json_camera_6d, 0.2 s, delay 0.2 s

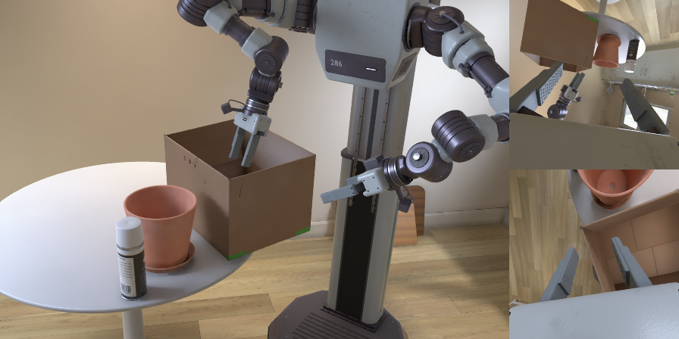R -41 -23 1477, -31 93 19, -50 -33 80, 58. L 196 46 1255, -68 27 68, -62 28 -73, 104. Camera 905, 3 -91 -42
{"right": {"position": [-0.041, -0.023, 1.477], "rotation": [-0.807, -0.150, -0.571, -0.505, -0.328, 0.799], "gripper": 0.058}, "left": {"position": [0.196, 0.046, 1.255], "rotation": [0.387, 0.922, 0.026, -0.622, 0.281, -0.730], "gripper": 0.104}}

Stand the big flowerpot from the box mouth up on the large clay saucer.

{"right": {"position": [-0.015, -0.016, 1.474], "rotation": [-0.723, -0.182, -0.666, -0.579, -0.365, 0.729], "gripper": 0.058}, "left": {"position": [0.197, 0.046, 1.255], "rotation": [0.387, 0.922, 0.024, -0.623, 0.281, -0.730], "gripper": 0.104}}
